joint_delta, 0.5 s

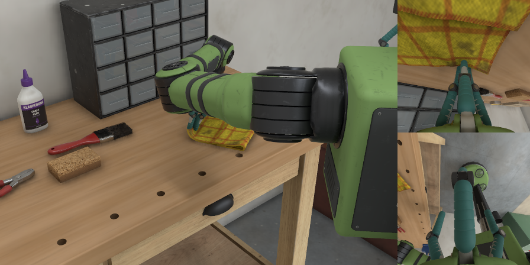R joints 110 28 -86 105 -69 98 -102, 412 -67 274, 0 0 -100, 0 -100 0, 102. L joints 66 41 -69 61 55 -86 -56, 587 403 17, 8 29 -95, -95 -26 -15, 5. Torso joints 776. Camera -580 271 686, 86 9 -51, 9 -100 -1

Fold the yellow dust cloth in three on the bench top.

R500501500501500500500500 L507482452579404447601502
